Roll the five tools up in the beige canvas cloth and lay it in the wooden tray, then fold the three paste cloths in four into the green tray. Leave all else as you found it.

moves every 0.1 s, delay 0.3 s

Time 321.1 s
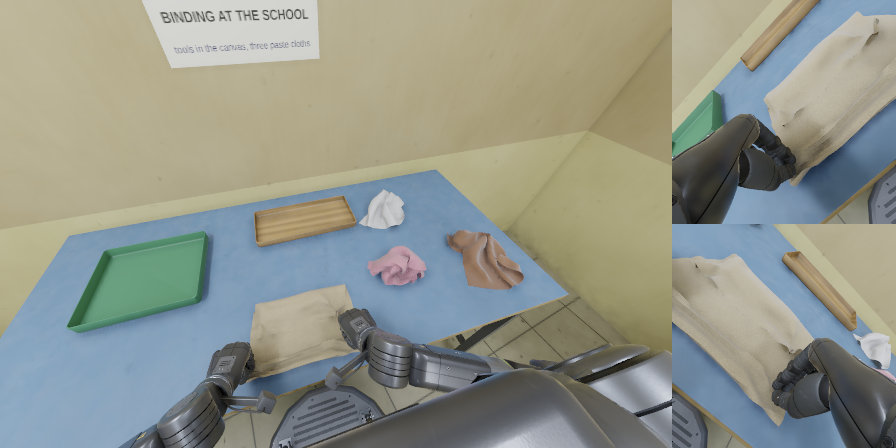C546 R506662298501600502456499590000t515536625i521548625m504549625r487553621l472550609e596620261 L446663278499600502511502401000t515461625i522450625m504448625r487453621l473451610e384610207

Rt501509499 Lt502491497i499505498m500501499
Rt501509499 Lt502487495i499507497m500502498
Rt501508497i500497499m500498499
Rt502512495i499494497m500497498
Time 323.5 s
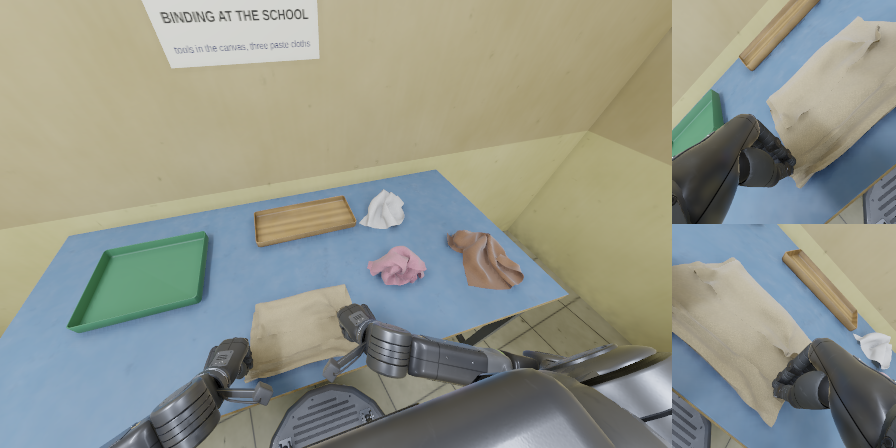C546 R506658298503600498457503590000t515542625i522550626m504547625r488548621l473549609e595620264 L446658278500600497511497401000t513459625i521451625m504450626r487451621l473450609e383609209

Rt501507498 Lt503489496i499506498
Rt501507497i499496498m500499499 Lt502492497i499505498
Rt501507498i499496498 Lt502493498i499504498
Ri499496498 Lt503492498
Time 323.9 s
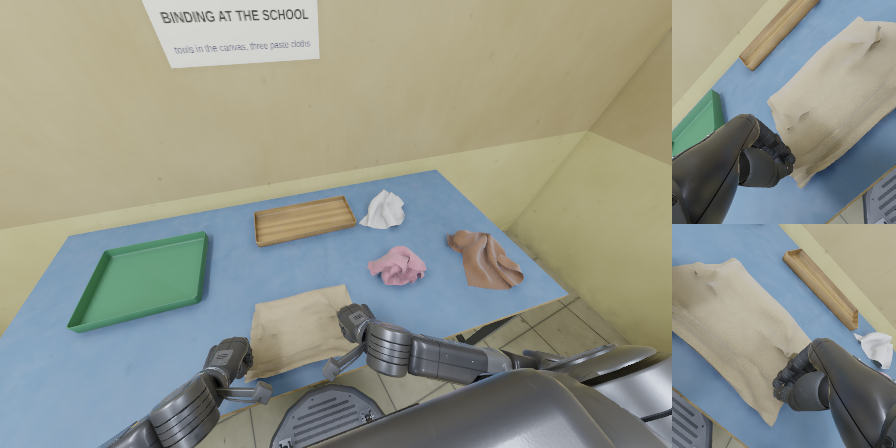C546 R506658298503600497457504590000t514542625i521552626m504550625r488551621l473553609e595620264 L446658278500600497511497401000t513457624i521449626m504449625r487449621l473448610e383609209

Rt502510497i500494498m500498499 Lt503491497i500505498
hold
Rt502509497 Lt503492497i499505498
Rt502507497i499495498
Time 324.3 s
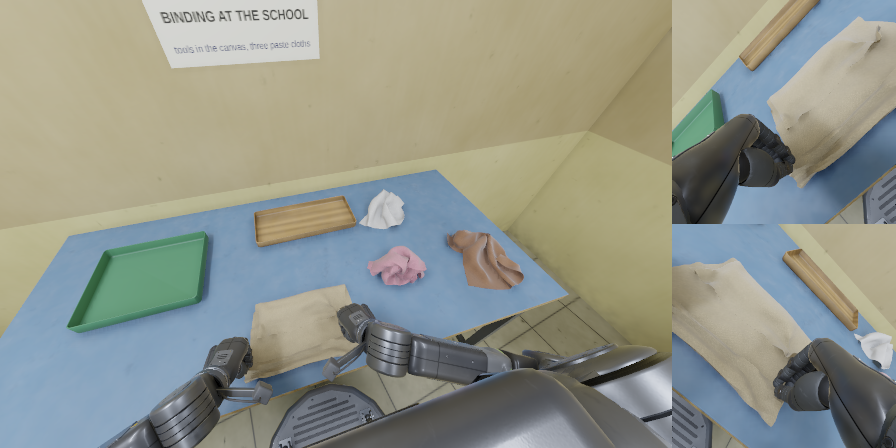C546 R506658298503600497457504590000t514544624i522552626m503550625r488551621l473553609e595620264 L446658278500600497511497401000t513456624i522449625m504449625r487449621l473448610e383609209

hold
Ri499495498 Lt503491497m500503499
Rt502509497i499494498m501498499
Rt502510497i499493498
Lt503492498
Rt502508498i499494498
Rt501506498i500495498m500499499
Rt501505498i500496498 Lt502493498i500504499m500502499
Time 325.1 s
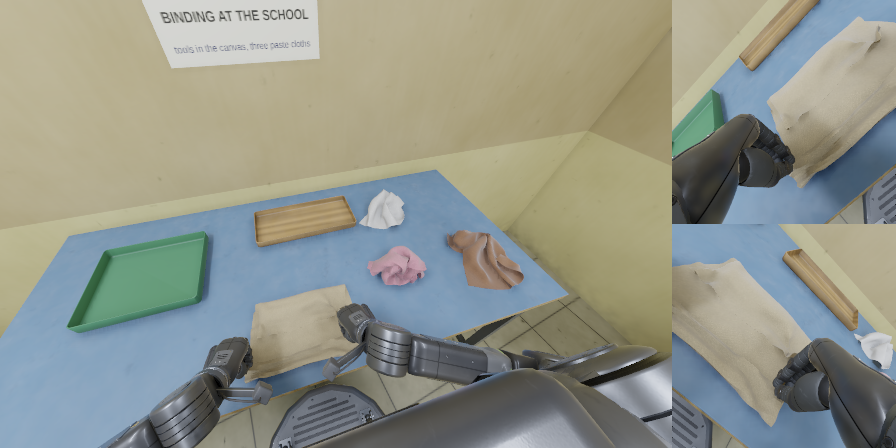C546 R506658298503600497457504590000t514544624i521552626m504550625r488551621l473553609e595620264 L446658278500600497511497401000t513456624i521449625m504450625r487449621l473448610e383609209

Rt501506498m500499500 Lt502494498
Rt502509497i499494498m500498499 Li500504499
Rt502510497i499493498m500497499 Lt502496498i500503498m501501499
Rt502509497i499494498 Li500503499
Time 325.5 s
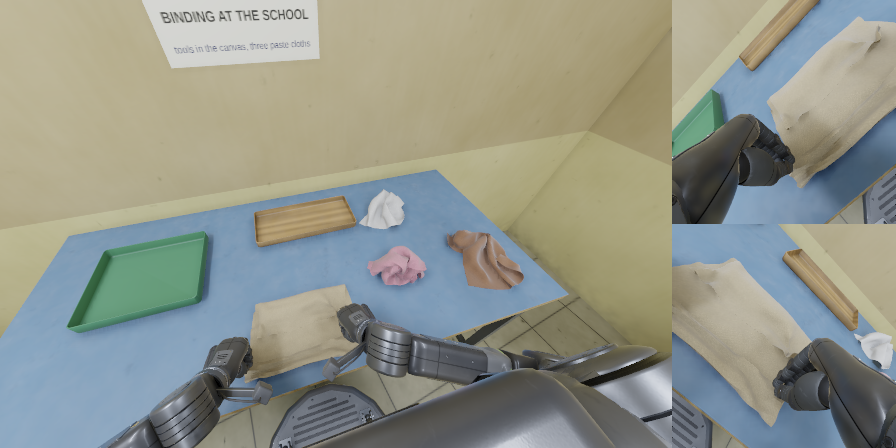C546 R506658298503600497457504590000t514543624i522552626m504550625r488551621l473553609e595620264 L446658278500600497511497401000t513456624i521449626m503449626r487449621l473448610e383609209

Rt501507498m500498499 Lt502494498i499504499m501502499
Rt501505498i499496498 Lt503489497i499506498m500503499
Rt501506498i499495498 Lt502491497i499506498
Lt502493498i500504498m500502499
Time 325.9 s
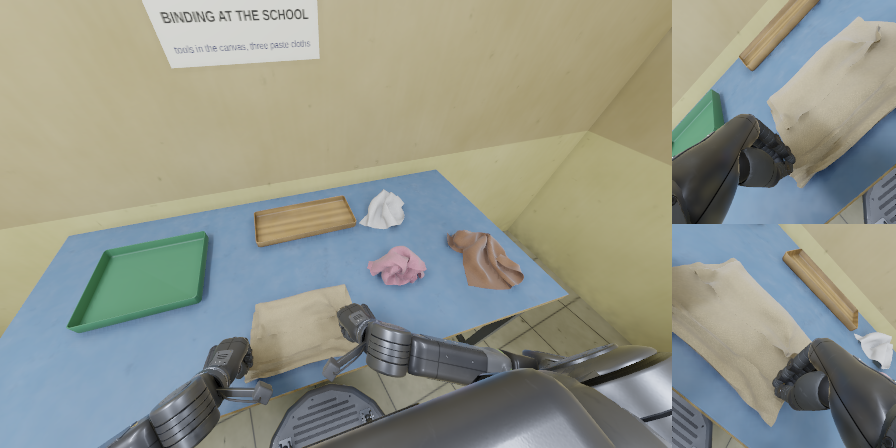C546 R506658298503600497457504590000t514544624i522552626m504550625r488551621l473553609e595620264 L446658278500600497511497401000t513457624i522449626m504449625r487449621l473448610e383609209

Rt502508497i499494498 Lt502495498
hold
Lt502492498
Lt502490497i499505498m500503499
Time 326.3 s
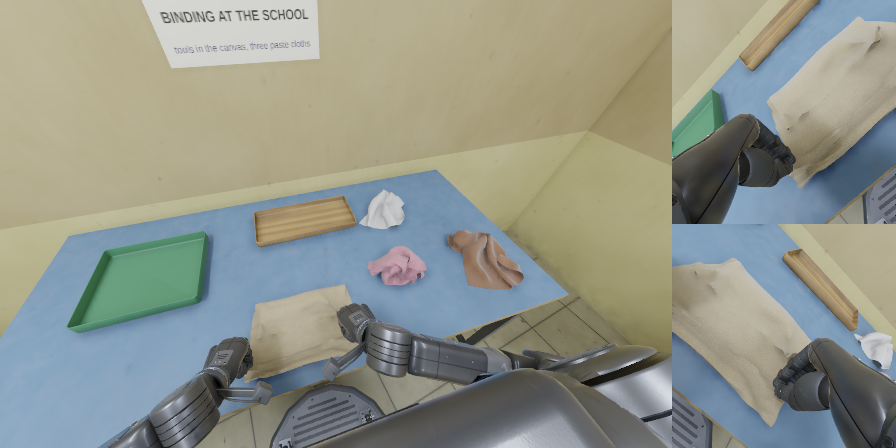C546 R506658298503600497457504590000t514544624i521552626m504550625r488551621l473553609e595620264 L446658278500600497511497401000t513456624i522449625m504449625r487449621l473448610e383609209

hold
Lt502493498i499505499m500502499
Lt502494498i499504499
Lt502495498
Lt502497499i499503499m500501499
hold
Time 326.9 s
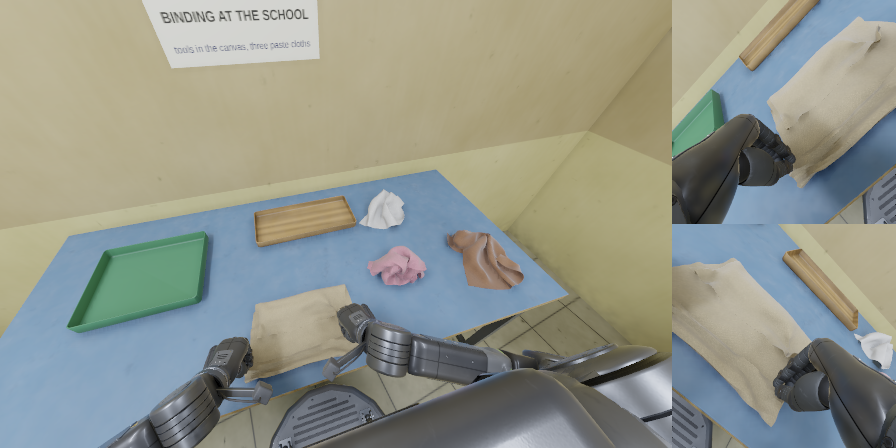C546 R506658298503600497457504590000t514544624i521552626m504550625r488551621l473553609e595620264 L446658278500600497511497401000t513456624i522449626m504449626r487449621l473448610e383609209

Lt502495498i500502499m500501499
Lt502494498
Lm501502500
hold
Lt503495499
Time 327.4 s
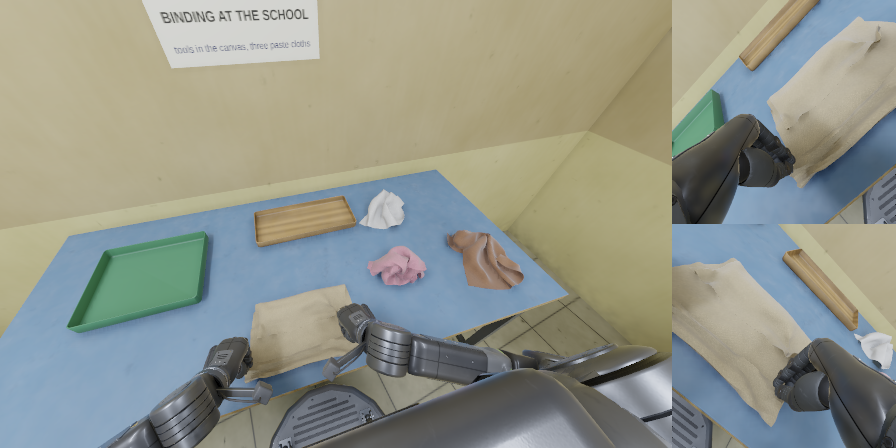C546 R506658298503600497457504590000t514544624i521552626m504550625r488551621l473553609e595620264 L446658278500600497511497401000t513457624i521450625m504449625r487449621l473448610e383609209

Lt502496499i499500500m500501499
Lt502496499
hold
Lt503493498i500502499
Lt503492498m500502499
hold
Lt502494498
Lt502495499i500501500m500501500
Lt502496499i500500499
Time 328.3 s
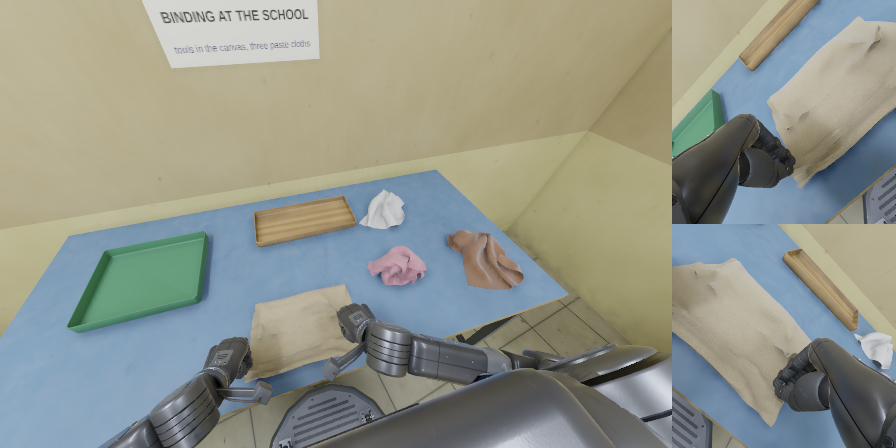C546 R506658298503600497457504590000t514544624i521552626m504550625r488551621l473553609e595620264 L446658278500600497511497401000t513458625i521451625m504450625r487449621l473448610e383609209

Lt503495499
hold
Lt502497499
Lt502497499i500499500
hold
Lt502496499i500499500
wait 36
R500499500t502506498i500496498m501500500r499501501l499502500 L501499501t502497499i500498500m500499500r500498500l499498500
R499498499t501492501i501509501m500512502r499511502l497512502 L503498500t502509501i501488502m500488501r500490502l497488502
R499497497501500500500t501474502i501526502m499525503r499528501l498525502 L504497500t502523501i500472502m499476503r500478501l497476502
R499497497t501468501i502533499m500536501r500532500l500526501 L505496500501500500500t503528501i501470501m500468501r500469500l500471500
R499497496t500471500i499525499m500524499r501523499l502522498 L504496500t501524499i499476499m500478499
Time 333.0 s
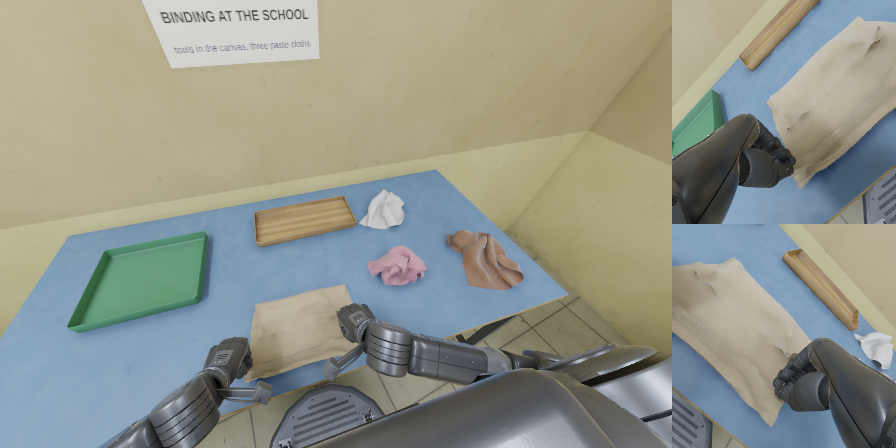C546 R506658298503600497457504590000t514544624i521552626m504550625r488551622l472553609e595620264 L446658278500600497511497401000t513459625i521451625m504450626r487449621l473447610e383609209

R499497497i499513498m501513498l502513498 L504497500i500486497m501488497l502489498
R499498498501500501500t500492499m500503498r500504499l501508498 L503498501l502495498
R499498499 L503499501l501497499
Lm500499500
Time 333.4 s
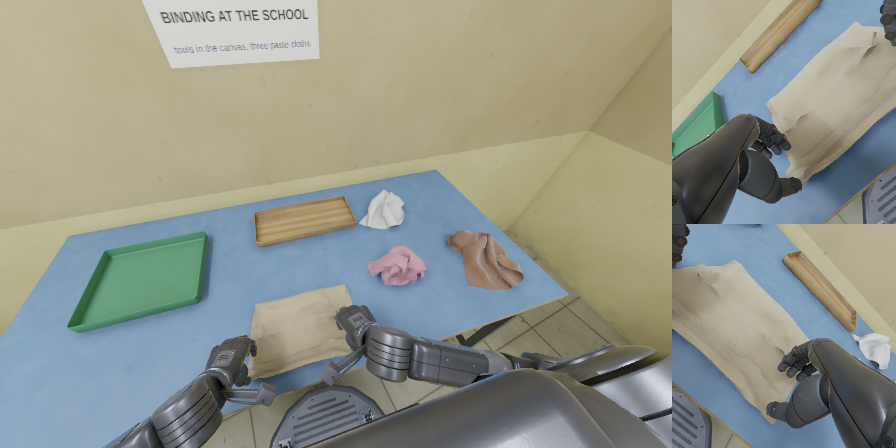C546 R506657297503600498457503590052t515515626i522582626m504583627r487583623l471581611e594620263 L447657278500600498511498401048t515484626i522423627m503420627r487419622l471418611e384610209

Rl500502499
Rl500502499
hold
hold
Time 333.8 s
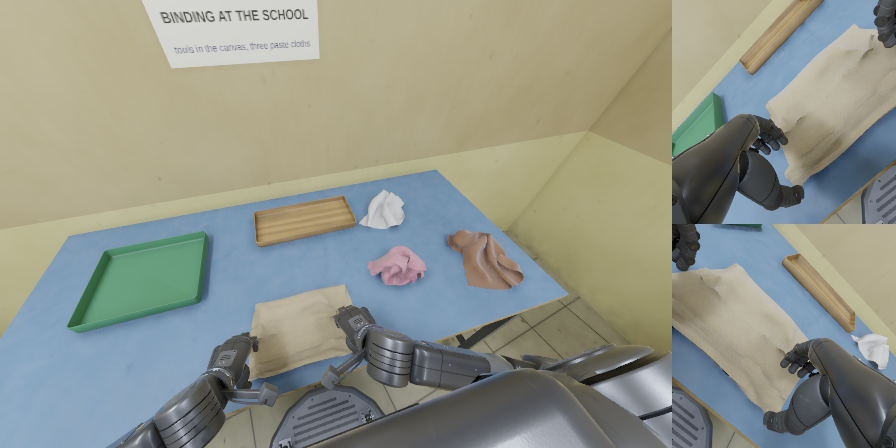C546 R505656296502600499457502590064t515507625i521586626m504586625r487586622l473585610e594621263 L449656278500600498511498401059t515490625i521416625m504416625r487415622l472413609e385611210

R500502501l499504499 L500502501
R500504501 L500504501
R501506501l499503499 L500506500
R501507500l499504499 L499507500
R501509500 L499509500
R500510500 L500509501
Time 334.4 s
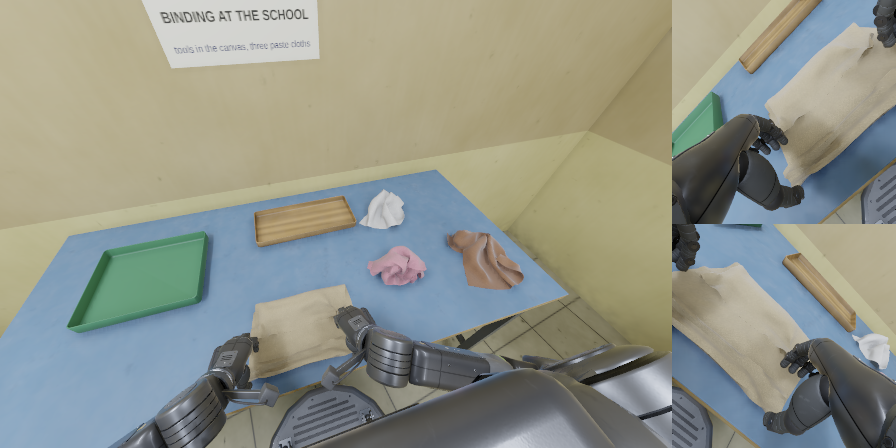C546 R505657296502600499457502590064t515507625i521586626m504586625r487586622l473587610e594621262 L449657278500600498511498401059t515490625i521416625m504416625r487415622l472413609e385611209

R500509501l500501500 L501508501
R500507500 L501507501
R500505501 L500505501
R499503501 L500503501
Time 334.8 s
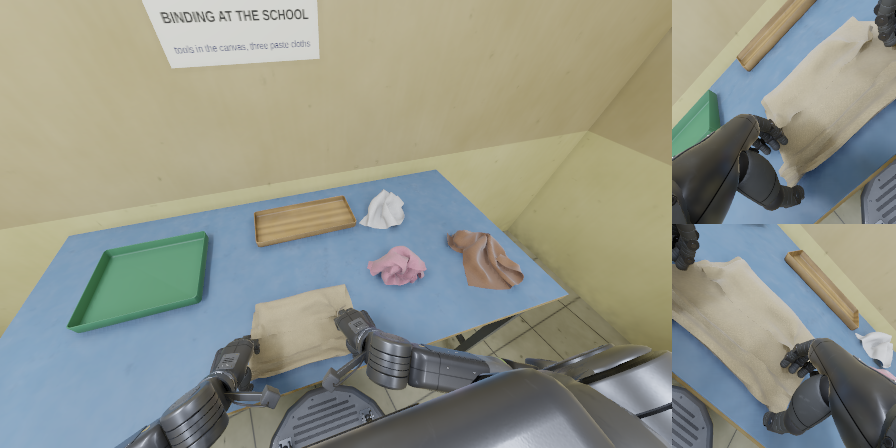C546 R506661296502600499457502590064t515507625i521586626m504586625r487586622l472590609e595620261 L449661277500600498511498401059t515490625i521416625m504416625r487415622l472413609e386612208

hold
hold
hold
Rt500502500i500498500m500497500r500497500l500498500 Lt500498500i500504501m500503500r500503500l500503500
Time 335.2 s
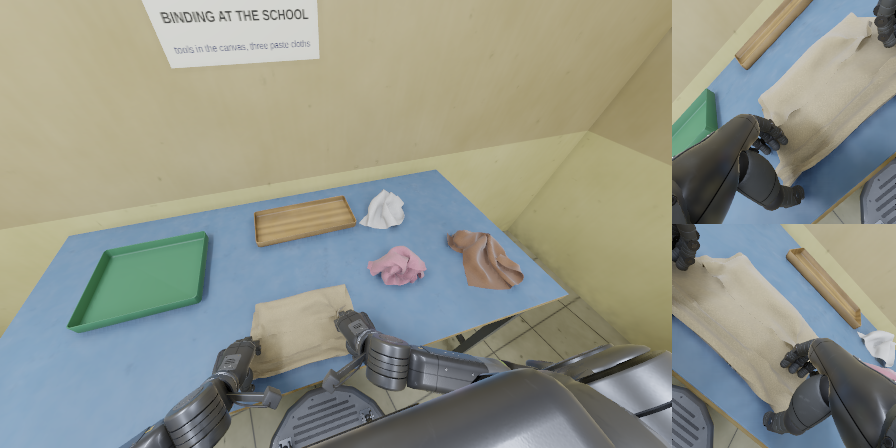C546 R506662296502600499457502590064t515507625i521586626m504586625r487586622l472589609e595621261 L449663277500600498511498401059t515490625i521416625m504416625r487415622l472413609e386612208

R500500500t500505500i500496500m500495500r500495500l500496500 Lt500496500i500506501m500505500r500505500l500505500
Ri500495500l500496500 L500500501t500496500m500505500l500505500
Rt500504500i500495500m500495500r500495500l500496500 Lt500496500i500505500m500505500r500505500l500505500
Rt500504500i500495500m500495500r500495500l500496500 Lt500496500i500506500m500505500r500505500l500505500
Rt500504500i500495500m500495500r500495500l500496500 Lt500496500i500506500m500505500r500505500l500505500
Rt500504500i500495500m500495500r500495500l500496500 Lt500496500i500506500m500505500r500506500l500505500
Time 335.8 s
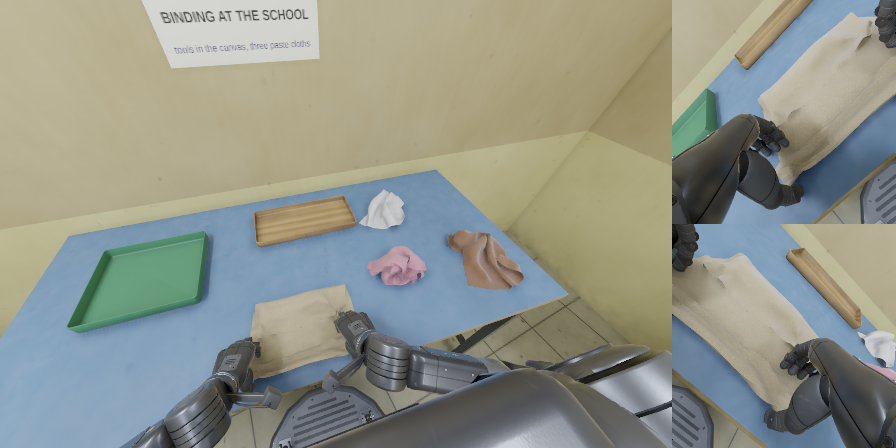C546 R506662295502600499457502590057t515511625i521583626m504582625r487582622l472585609e595621260 L449663277500600498511498401052t515488625i521421626m504420625r487419622l472418609e386612208

Rt500504500i500495500m500495500r500495500l500496500 Lt500496500i500507500m500505500r500506500l500505500
Rt500504500i500495500m500495500r500495500l500496500 Lt500495500i500507500m500505500r500506500l500505500
Rt500504500i500494500m500495500r500495500l500496500 Lt499495500i500507500m500505500r500506500l500505500
Rt500504500i500494500m500495500r500495500l500496500 Lt499495500i500507500m500505500r500506500l500505500
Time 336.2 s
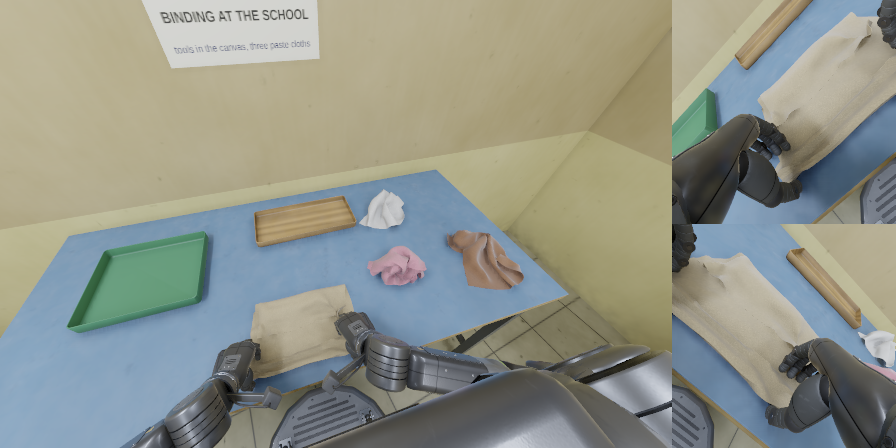C546 R506662295502600499457502590046t515515625i521577626m504576625r487577622l472580609e595621260 L449663277500600498511498401041t515483625i521428626m504426625r487425622l472424609e386612208

Rt500505500i500494500m500495500r500495500l500496500 Lt500495500i500507500m500505500r500506500l500505500
Rt500505500i500494500m500495500r500495500l500496500 Lt500494500i500507500m500505500r500506500l500505500
R501500500t500505500i500494500m500495500r500494500l500495500 Lt500494500i500507500m500505500r500506500l500505500
Rt500505500i500494500m500495500r500494500l500495500 L500500500t500494500i500507500m500505500r500506500l500505500
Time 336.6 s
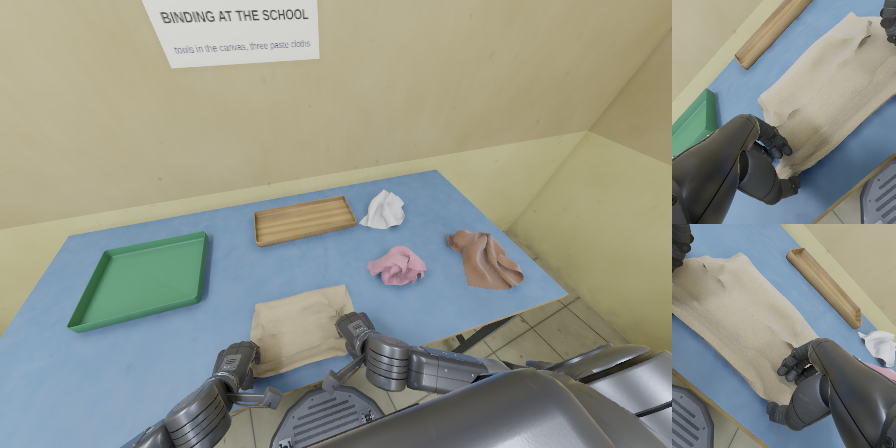C546 R506662295502600499457502590034t515520625i521569626m504569625r487570622l472575609e595621260 L449663277500600498511498401027t515477625i521437626m504433625r487434622l472431609e386612208

R501500499t500505500i500494500m500495500r500494500l500495500 L500500499t500494500i500507499m500505500r500506500l500505500
Rt500505500i500494500m500495500r500494500l500495500 L500500498t500494500i500508499m500505500r500506500l500505500
R501499499t500505500i500494500m500495500r500494500l500494500 Lt500493500i500507499m500505500r500506500l501505500
Rt499505500i500493500m500495500r500494500l500494500 L500500499500500500500t500493500m500505500r500506499l501506500
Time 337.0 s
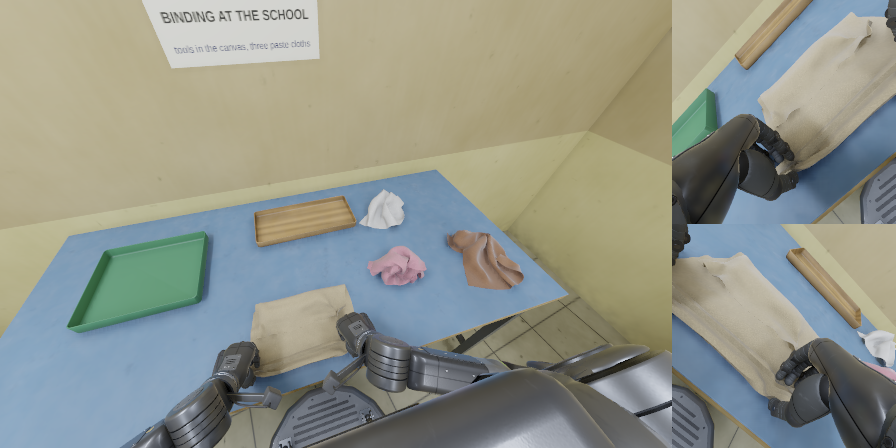C546 R506663295502600499457502590022t515526625i521562626m504563625r487563622l472569609e595620260 L449663277500600498511498401013t515471625i521445626m504439625r487441622l472437609e386612208

R501499499t499506500i500493500m500495500r500494500l500494500 L500500499t500493499m500505500r500506499l500506500
Rt500506500i500493499m500495500r500494500l501494500 L500500499t500491499m500506500r500506500l500505500
R501500499t500506500i500492498m500495500r500494500l501494500 L500499499t500494499m500506500l500505500
Rt500506499m500495500r500494500l500494500 L500499499t500495499m500506499l500505500e498498502
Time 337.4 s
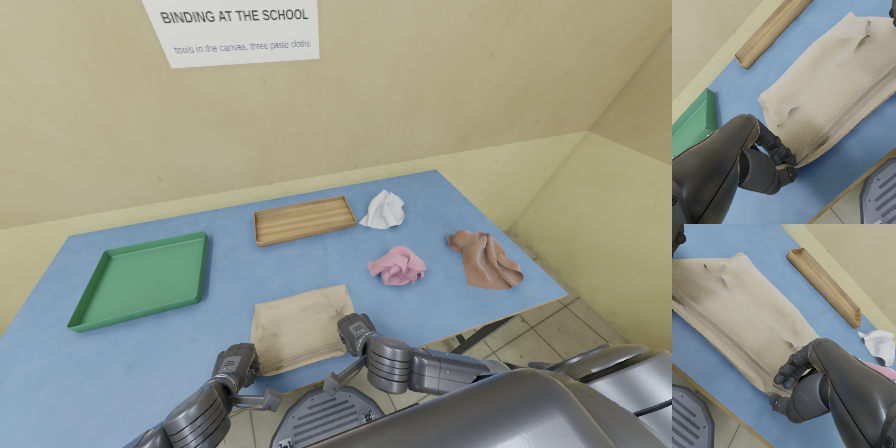C546 R506662294502600499457502590009t515531625i521555626m504557625r487555622l472562609e596620260 L449663276500600498511498401003t515466626i522451625m504444626r487449622l473444609e386612207

R501501500t500507500m500495500l500494500 Lt500492498i499503499m500502499
Rt500508499m500494500l500494500 L500500500t501487497i499505498m500503498
Rt500506498m500498499 Lt501483495i499507497m500504497
Rt501512496i499493497m500496498 Li499508497
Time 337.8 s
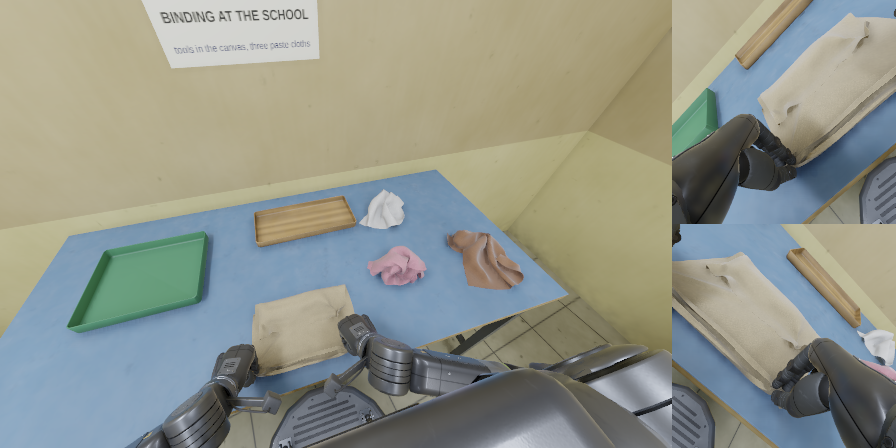C546 R506662294502600499457502590000t515535625i522550625m504552626r487548622l472555610e596620260 L449663276500600498511498401000t515465626i522451625m504448627r487453622l472450610e385611207

Rt501516495i499491497m501496498
Rm501496498 Lt501485495m501504498
hold
hold
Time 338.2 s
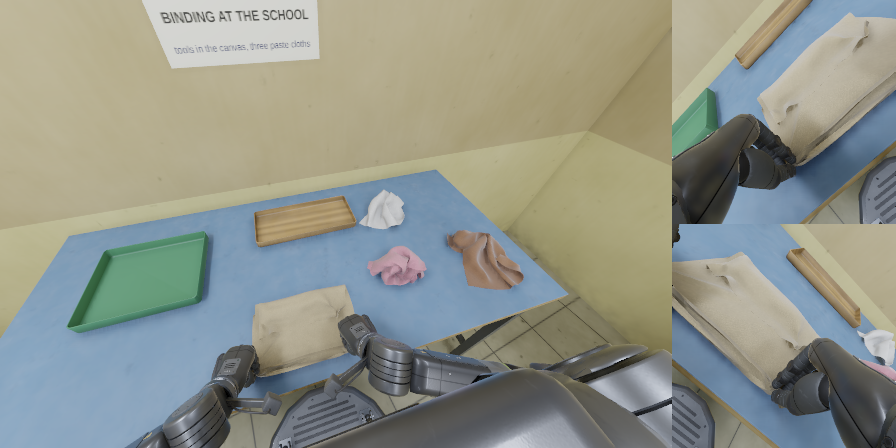C546 R506662294502600499457502590000t515536625i522550625m504550626r487547622l472550610e596620259 L449663276500600498511498401000t515462626i522449626m503448626r487454622l472451609e386611207

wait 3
R500496502499500499500 L500496502
R499492504498500499500 L500491503499500500500
R499486508497500499500 L500486506498500499500
R499483510 L500483507497500499500
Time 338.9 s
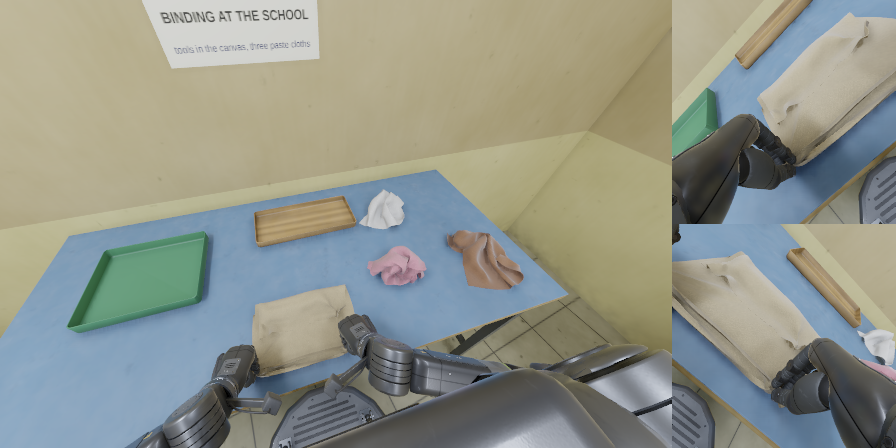C546 R507662294502600499457502590000t516537626i523550626m504550626r487547622l472550610e596620259 L449663276500600498511498401000t515462626i522450626m504448626r487454622l472451609e385611207

R499481511498500500500l500499500 L500482508497500499500
R499482510497500499500e495499515 L499482509497500500500
R499482511e494499517 L499483510
R498482511 L499483512498500500500
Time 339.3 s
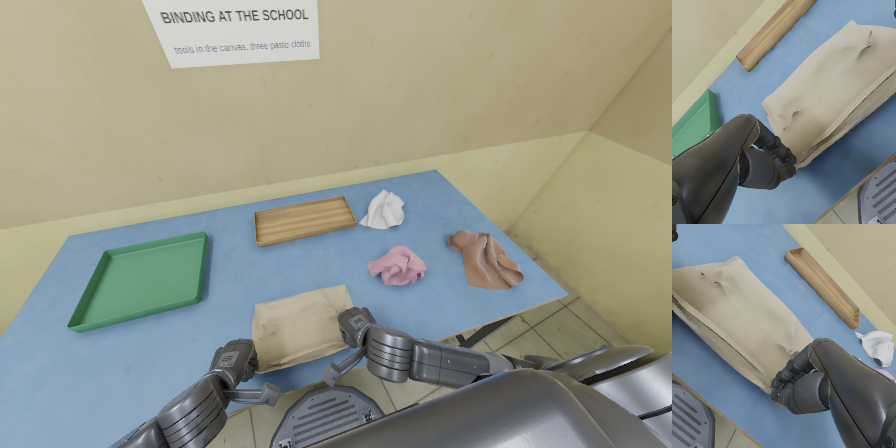C546 R506656297503600496457505590000t516537626i523550626m504550626r487547622l472549610e594620263 L449656278501600495512495401000t515462626i522450626m504448626r487454622l472451609e385611211

R499483511499500500500 L499484513
R499483512 L499485514
R499485514499500500500 L498485515
R498486515 L497486515
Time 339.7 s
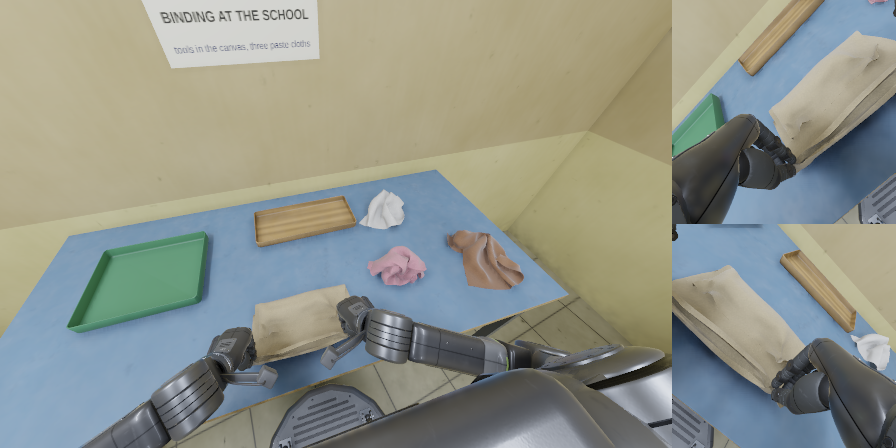C546 R506649300504600493457508590000t516537626i523550626m504550626r487547622l472549610e592620269 L449650281501600492511492401000t515462626i522450626m504448626r487454622l472451609e386612217

R498487516 L497487514
R498488516 L497487515
R498489517 L497488516
R497490518501500500500 L496489518e498496515
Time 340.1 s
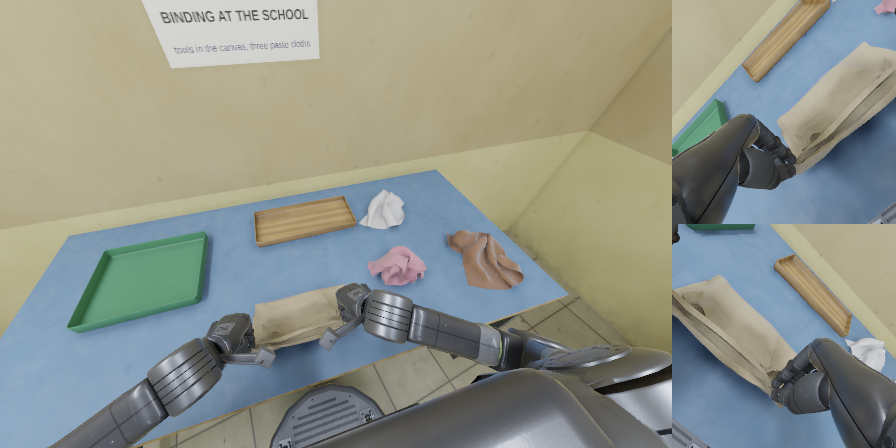C546 R505644306504600493457508590000t516537626i523550626m504550626r487547622l472549610e589620274 L448644287501600492512492401000t515462626i522450626m504448626r487454622l472451609e386612222

R497491518 L496491518501500500500e499496515
R497491518501500500500 L497492519
R497492519501500500500 L498492519501500500500
R496492519 L498491519501500500500
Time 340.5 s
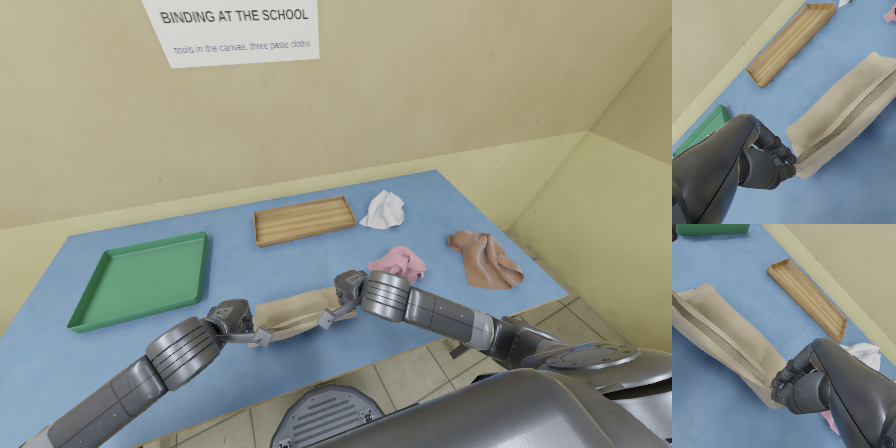C546 R504640312504600493457508590000t516537626i523550626m504550626r487547622l472549610e587619279 L446640294501600493511493401000t515462626i522450626m504448626r487454622l472451609e386611228

R496493517501500501500 L497493516501500500500
R497494514 L497494513501500500500
R498496510 L497495510
R499497506501500500500 L499496506501500500500
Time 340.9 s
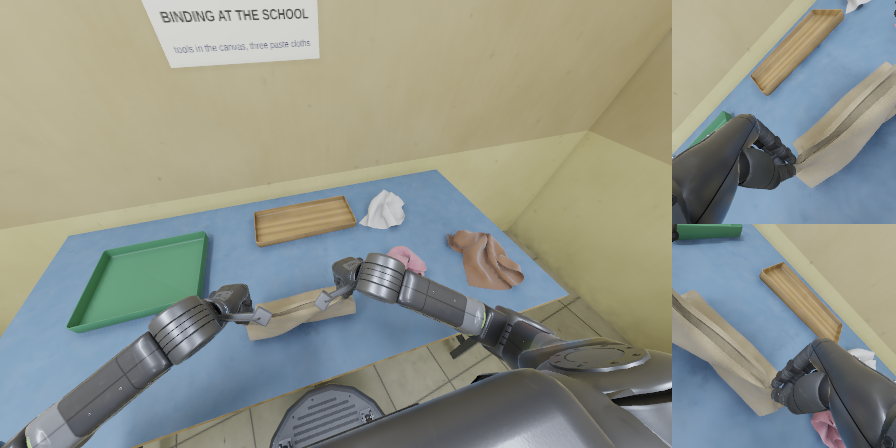C546 R503637319504600494457507590000t516537626i523550626m504550626r487547622l472549610e584618283 L446637300501600494511494401000t515462626i522450626m504448626r487454622l472451609e387611233

L499498503
hold
hold
hold
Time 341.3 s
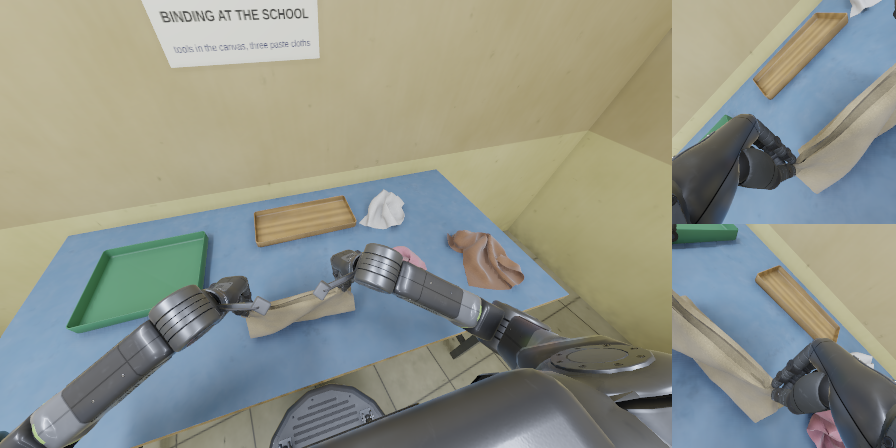C546 R502636322503600495457506590000t516537626i523550626m504550626r487547622l472549610e584618284 L445636303501600495511495401000t515462626i522450626m504448626r487454622l472451609e387610235

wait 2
R501499499 L500500499
hold
L500499499
L500499499
R500500500
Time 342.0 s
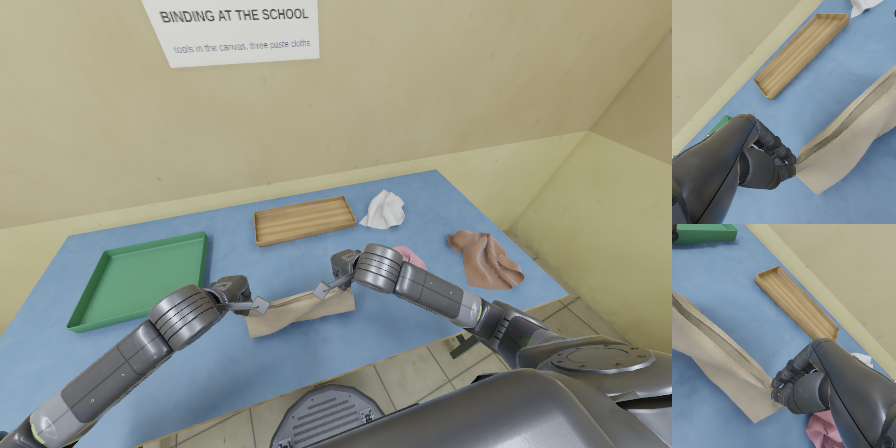C546 R502636322503600495457506590000t516537626i523550626m504550626r487547622l472549610e584618284 L445636303501600495511495401000t515462626i522450626m504448626r487454622l472451609e387610235

hold
hold
hold
hold
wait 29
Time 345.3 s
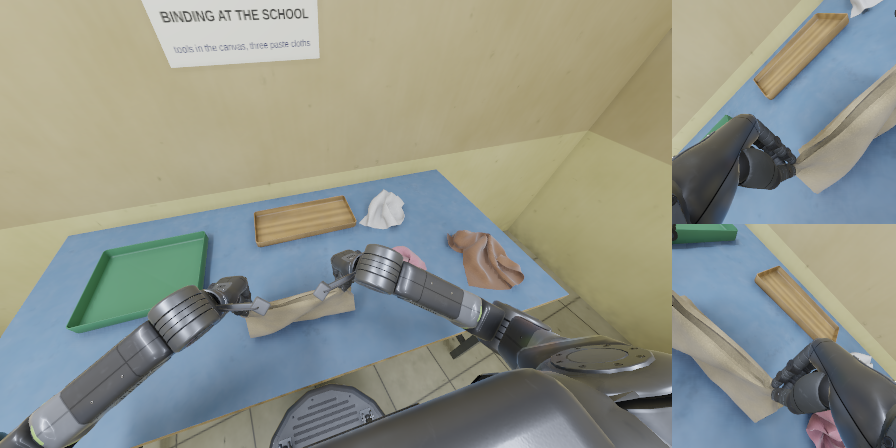C546 R502636322503600495457506590000t516537626i523550626m504550626r487547622l472549610e584618284 L445636303501600495511495401000t515462626i522450626m504448626r487454622l472451609e387610235

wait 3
R500498503 L499498503
R499497506 L498497506
R498496511501500500500 L497496510501500501500
R497497513 L496496513
R496496515502500500500 L495496514502500501500
R496496515 L495497514
R496496515502500501500 L496497514502500500500
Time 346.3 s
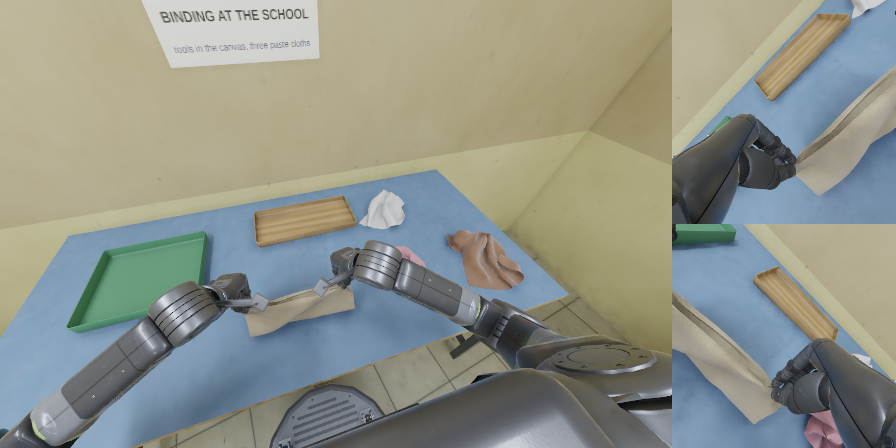C546 R502635325503600496457505590000t516537626i523550626m504550626r487547622l472549610e583617286 L444635306501600496512496401000t515462626i522450626m504448626r487454622l472451609e387610237

R496498513 L496498514502500500500
R496500514502500501500 L496500514
R496502514 L495502513502500501500
R497504514502500500500 L496503513
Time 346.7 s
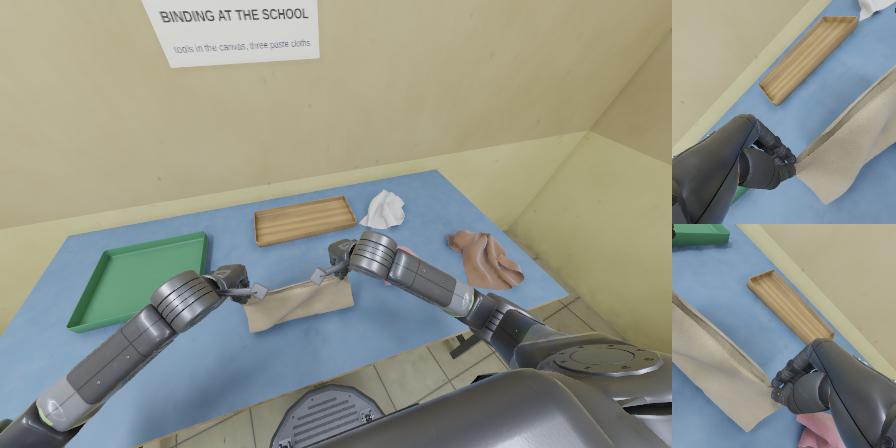C546 R500634331503600498457503590000t516538625i523550626m504550626r487547622l472549610e581616289 L442634312500600498512498401000t515462626i522450626m504448626r487454622l472451609e388609239

R497505513502500500500 L496504512502500501500
R498506513503500501500 L496504513502500501500
R498506513 L495505513503500501500
R498506513502500501500e501497502 L496506513
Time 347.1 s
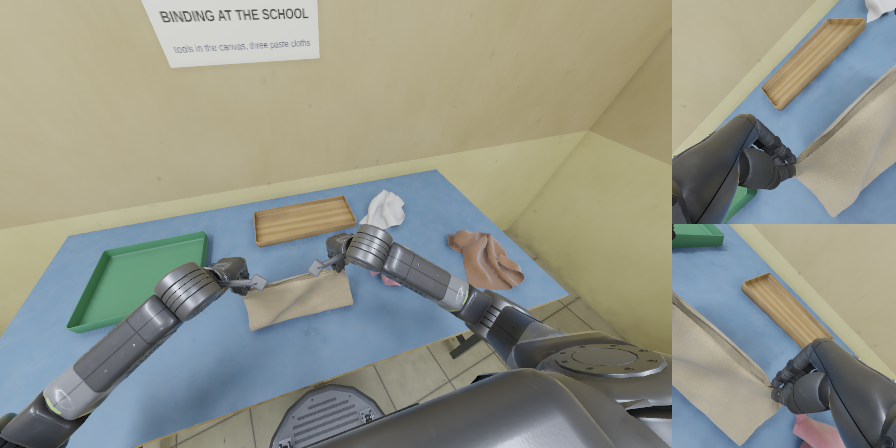C546 R499635337502600500457501590000t516538625i523550626m504550626r487547622l472549610e579616290 L441635317499600499512500401000t515462626i522450626m504448626r487454622l472451609e389609241

R498506513502500501500 L496507513502500500500
R498505512503500500500 L497506512502500500500
R498504509502500500500 L497504509502500501500
R497502507 L497503506
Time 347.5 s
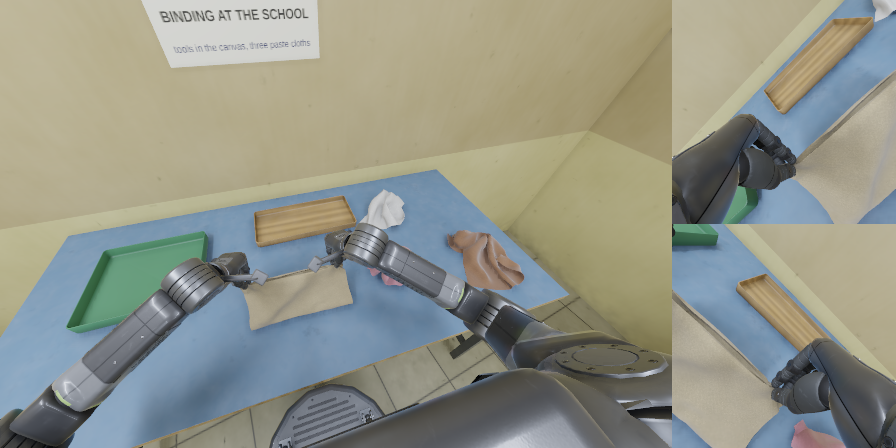C546 R497638342501600503457498590000t516538625i523550626m504550626r487547622l472549610e579616290 L439638323499600502511502401000t515462626i522450626m504448626r487454622l472451609e389610242

R498501504501500501500 L498502504501500500500
R499500502
hold
hold
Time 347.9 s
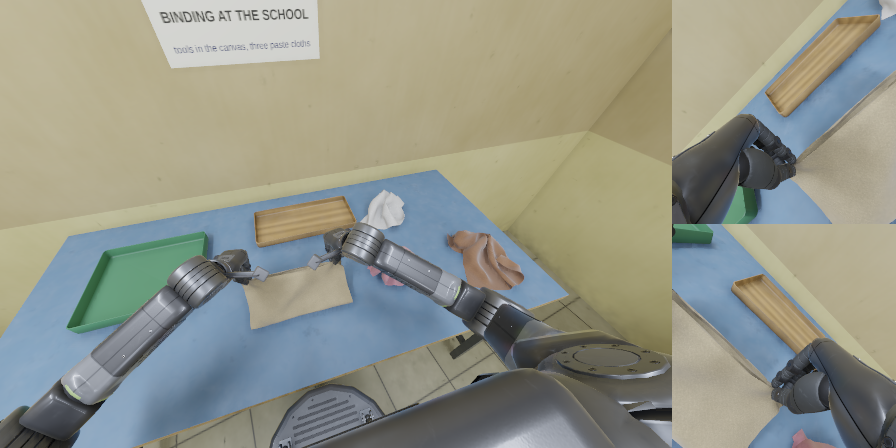C546 R496640346501600505457496590000t516538625i523550626m504550626r487547622l472549610e578616291 L438640326498600504511504401000t515462626i522450626m504448626r487454622l472451609e390610242

hold
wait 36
R500502501 L499501502
R500504504501500500500 L498504504501500501500
R499508507 L498507507502500501500
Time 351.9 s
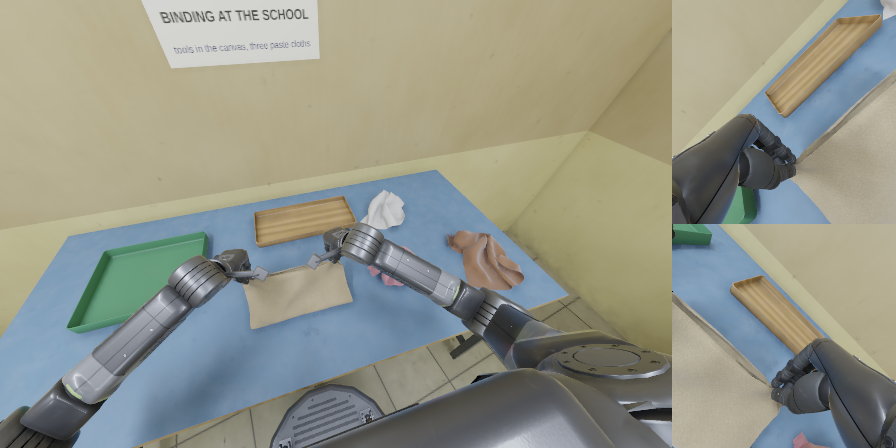C546 R496640346500600505457495590000t516538625i523550626m504550626r487547622l472549610e578616291 L438640327498600505511505401000t515462626i522450626m504448626r487454622l472451609e390610242

R498509509502500500500 L498510508
R498510509502500500500 L497511509502500500500e500500502
R498510509502499501500 L497510509502500500500e500500501
R499510509502500501500 L496509509502500501500
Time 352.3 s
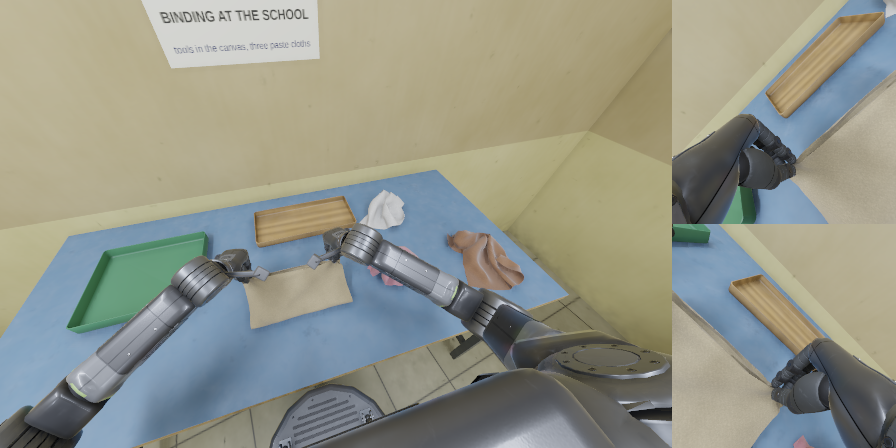C546 R496643349500600507457494590000t516538625i523550626m504550626r487547622l472549610e578616290 L437643329497600506511506401000t515462626i522450626m504448626r487454622l472451609e391611242

R499510509 L496510508502500501500
R498511508502500500500 L497511508
R498512508 L497512507502500500500
R498512507502500500500 L498512506
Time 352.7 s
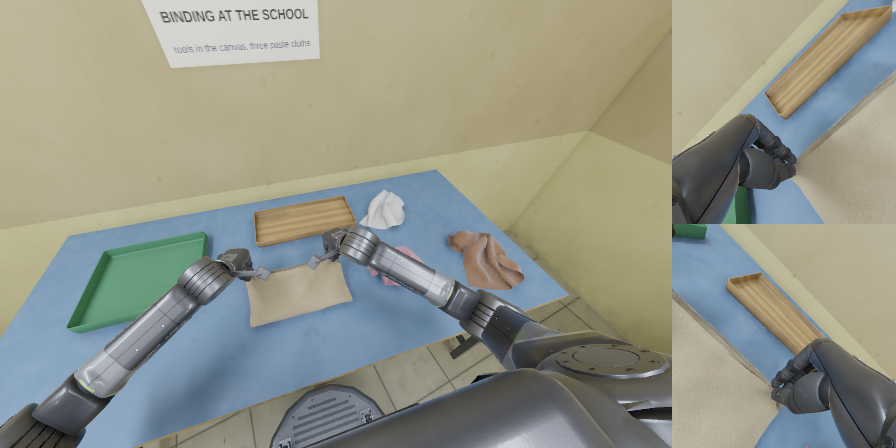C546 R495647353499600509457492590000t516538625i523550626m504550626r487547622l472549610e577617290 L436648333497600509511509401000t515462626i522450626m504448626r487454622l472451609e392611243

R499512506 L498513505501500501500
R499513505501500501500 L498514505501500501500
R499513506501500501500 L499514505
R499512505 L499512504501500500500
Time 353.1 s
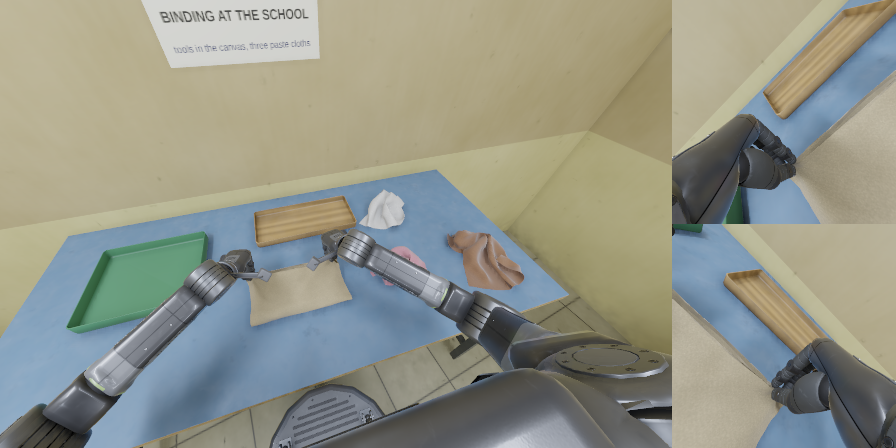C546 R494652356500599511456490589000t516538625i523550626m504550626r487547622l472549610e575618289 L435653336497599510511510401000t515462626i522450626m504448626r487454622l472451609e393612243

R500509504 L499509503
R500506502 L500507502
R500504501501500500500 L500505501
R500502500
